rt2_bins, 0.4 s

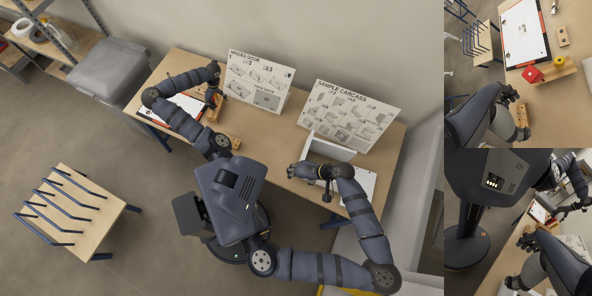R 347 -15 306, 0 0 -100, -68 73 0, 68, tips 15 5 124, 21 88 125, 4 88 125, -13 88 122, -28 90 109. L 193 550 256, 40 -31 -86, 83 -28 49, 65, tips 15 -7 124, 21 -87 125, 4 -87 125, -12 -88 122, -27 -87 110. Base. Camera 39 -175 1282, 5 41 -91, 92 -37 -11

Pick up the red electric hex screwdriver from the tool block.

0 128 128 128 128 128 128 73 128 128 128 128 128 128 128 128 128 128 128 128 128 128 128 112 161 134 159 171 148 81 128 128 128 128 128 128 128 128 128 128 128 128 128 128 128 128 128 128
